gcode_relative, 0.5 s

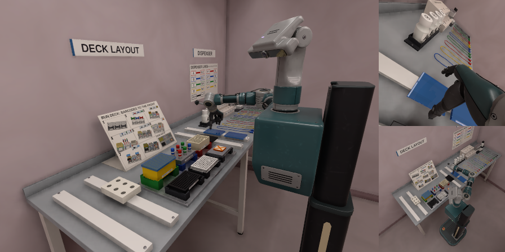R 544 -535 76, 0 0 -100, 0 -100 0, 96, tips 15 -12 123, 24 106 124, 6 106 126, -10 40 66, -22 39 59. Base. Camera -23 642 489, 52 -80 -30, -84 -54 -4

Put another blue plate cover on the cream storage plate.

G91 G1 X0.2 Y1.8 Z-36.0
M100 (thumb) 0.0 1.0 0.4
M100 (index) 0.0 -3.7 0.6
M100 (middle) 0.0 -1.6 0.0
